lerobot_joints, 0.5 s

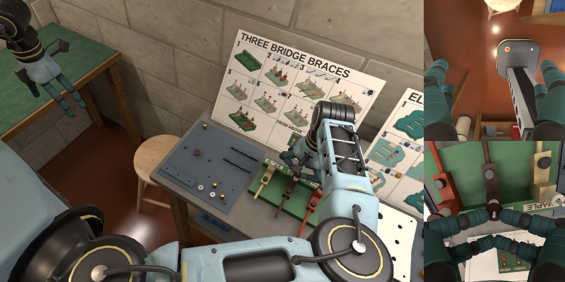R joints 82 58 -91 77 88 -81 -60, 533 -380 925, 0 0 -100, 18 98 0, 10, tips 19 -13 108, 19 13 108, -19 5 108, -19 -6 108. L joints -7 127 13 140 -62 65 -39, 318 250 1047, 0 0 -100, 0 -100 0, 112, tips 19 66 131, 19 -66 131, -19 -66 131, -19 66 131. Torso joints 730. Base. Camera 93 -344 1553, 51 29 -81, 52 -86 2
{"right_j1.pos": 82.1, "right_j2.pos": 57.6, "right_j3.pos": -91.4, "right_j4.pos": 76.9, "right_j5.pos": 87.5, "right_j6.pos": -81.2, "right_j7.pos": -60.0, "right_grip.pos": 9, "right_thumb_x.pos": 18.6, "right_thumb_y.pos": -13.0, "right_thumb_z.pos": 108.3, "right_index_x.pos": 18.6, "right_index_y.pos": 13.1, "right_index_z.pos": 108.0, "right_middle_x.pos": -18.6, "right_middle_y.pos": 5.4, "right_middle_z.pos": 108.0, "right_ring_x.pos": -18.6, "right_ring_y.pos": -5.9, "right_ring_z.pos": 108.0, "left_j1.pos": -6.9, "left_j2.pos": 126.5, "left_j3.pos": 13.0, "left_j4.pos": 140.4, "left_j5.pos": -62.2, "left_j6.pos": 65.4, "left_j7.pos": -39.2, "left_grip.pos": 100, "left_thumb_x.pos": 18.6, "left_thumb_y.pos": 66.1, "left_thumb_z.pos": 131.0, "left_index_x.pos": 18.6, "left_index_y.pos": -66.1, "left_index_z.pos": 131.0, "left_middle_x.pos": -18.6, "left_middle_y.pos": -66.1, "left_middle_z.pos": 131.0, "left_ring_x.pos": -18.6, "left_ring_y.pos": 66.1, "left_ring_z.pos": 131.0, "t1.pos": 730.4, "forward.pos": 0.0, "left.pos": 0.0, "turn_left.pos": 0.0}

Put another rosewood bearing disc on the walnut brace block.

{"right_j1.pos": 82.1, "right_j2.pos": 57.6, "right_j3.pos": -91.8, "right_j4.pos": 76.7, "right_j5.pos": 87.6, "right_j6.pos": -80.8, "right_j7.pos": -60.0, "right_grip.pos": 15, "right_thumb_x.pos": 18.6, "right_thumb_y.pos": -17.1, "right_thumb_z.pos": 108.3, "right_index_x.pos": 18.6, "right_index_y.pos": 17.1, "right_index_z.pos": 108.0, "right_middle_x.pos": -18.6, "right_middle_y.pos": 9.8, "right_middle_z.pos": 107.8, "right_ring_x.pos": -18.6, "right_ring_y.pos": -10.2, "right_ring_z.pos": 107.6, "left_j1.pos": -7.0, "left_j2.pos": 126.5, "left_j3.pos": 13.1, "left_j4.pos": 140.3, "left_j5.pos": -62.1, "left_j6.pos": 65.5, "left_j7.pos": -39.3, "left_grip.pos": 100, "left_thumb_x.pos": 18.6, "left_thumb_y.pos": 66.1, "left_thumb_z.pos": 131.0, "left_index_x.pos": 18.6, "left_index_y.pos": -66.1, "left_index_z.pos": 131.0, "left_middle_x.pos": -18.6, "left_middle_y.pos": -66.1, "left_middle_z.pos": 131.0, "left_ring_x.pos": -18.6, "left_ring_y.pos": 66.1, "left_ring_z.pos": 131.0, "t1.pos": 729.9, "forward.pos": 0.0, "left.pos": -0.1, "turn_left.pos": 0.0}
